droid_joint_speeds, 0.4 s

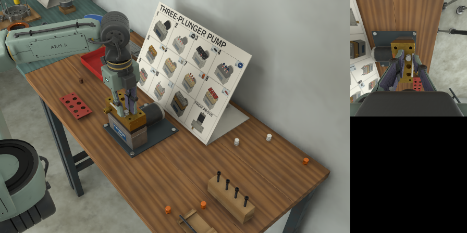R joints -94 105 74 118 -111 -97 58, 566 210 145, 0 0 -100, -100 -7 0, 22. Torso joints 618. Base. Camera 258 -492 826, 41 60 -69, 82 -57 -1

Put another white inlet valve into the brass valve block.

[0.09, 0.06, -0.07, -0.08, -0.08, -0.05, -0.10, 0.79, 0.000, 0.000, 0.000, 0.000]
